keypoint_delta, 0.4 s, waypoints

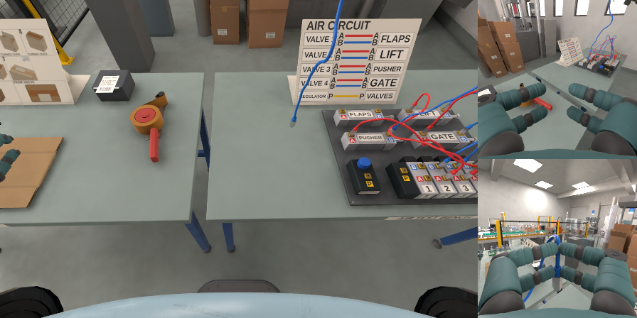R 213 67 399, -76 -17 63, 65 -8 76, 0, tips 19 -7 109, 19 8 109, -19 10 107, -19 -10 108. L -400 313 252, 71 21 67, 68 -1 -73, 26, tips 19 21 109, 19 -21 109, -19 -21 109, -19 21 109. Base. Head 0 57. Camera 1478, 0 84 54, 100 0 0

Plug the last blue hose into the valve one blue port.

R520604501509484508510484506t500509493i500486489m500488491r500512491 L500500500503500497497500503t500501500i500499500m500500500r500500500 B500500500 E499500
